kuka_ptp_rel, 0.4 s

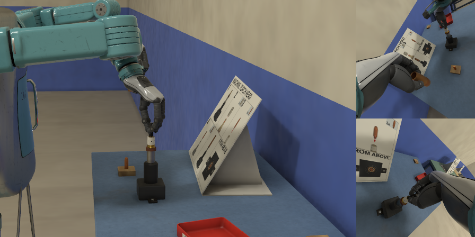R joints 103 -2 -101 91 75 -109 144, 451 -1 187, 0 0 -100, 60 -80 0, 2, tips 16 37 124, 24 54 125, 6 53 125. L joints 130 86 -112 119 100 -62 -4, 425 335 279, 1 0 -100, -79 61 0, 18, tips 15 -30 124, 24 -63 125, 7 -63 124. Torso joints 328. Base. Camera 303 -1497 545, 14 97 -22, 99 -14 2

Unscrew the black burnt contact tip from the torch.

R: PTP_REL {A1 2.76, A2 13.94, A3 -2.40, A4 19.11, A5 -15.28, A6 21.71, A7 -32.81}
R: GRIP(0.0)
L: PTP_REL {A1 -0.11, A2 -0.01, A3 -0.09, A4 -0.02, A5 -0.06, A6 0.14, A7 -0.04}
L: GRIP(3.1)
